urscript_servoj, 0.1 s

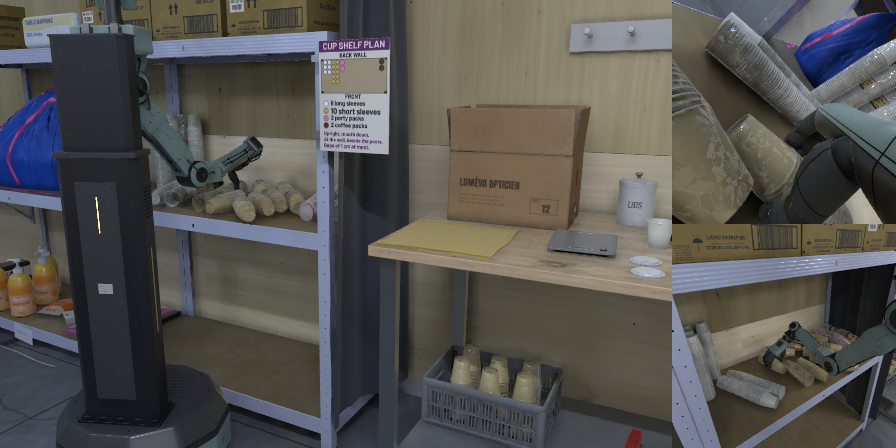R joints 28 33 75 49 -100 -94, 683 -133 867, 29 9 -95, 25 95 17, 65, tips 20 14 149, 27 97 150, 5 99 150, -16 98 145. Torso joints 603. Base. Camera -1814 -900 1326, 97 11 -23, 11 -99 -1
servoj([0.4849, 0.5845, 1.3046, 0.8634, -1.7437, -1.6377])
rq_move(111)
set_thumb([0.020, 0.014, 0.149])
set_index([0.027, 0.097, 0.150])
set_middle([0.005, 0.099, 0.150])
set_ring([-0.016, 0.098, 0.145])
set_torso([0.603])
set_base([0.000, 0.000, 0.0000])

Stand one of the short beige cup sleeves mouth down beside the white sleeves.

servoj([0.4856, 0.5849, 1.3126, 0.8649, -1.7496, -1.6317])
rq_move(150)
set_thumb([0.023, 0.056, 0.140])
set_index([0.027, 0.075, 0.147])
set_middle([0.005, 0.087, 0.148])
set_ring([-0.015, 0.092, 0.145])
set_base([0.000, 0.000, -0.0001])
